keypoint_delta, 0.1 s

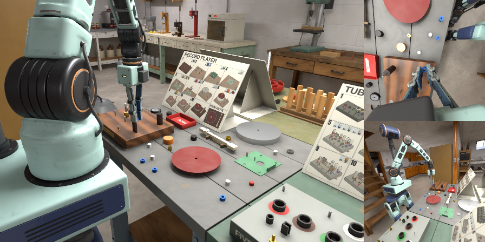R -160 363 875, 0 100 0, -48 0 -88, 15. Base. Camera 487, 0 40 92, 100 0 0

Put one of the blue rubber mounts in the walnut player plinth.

R486477546488500489512500511 B500500500
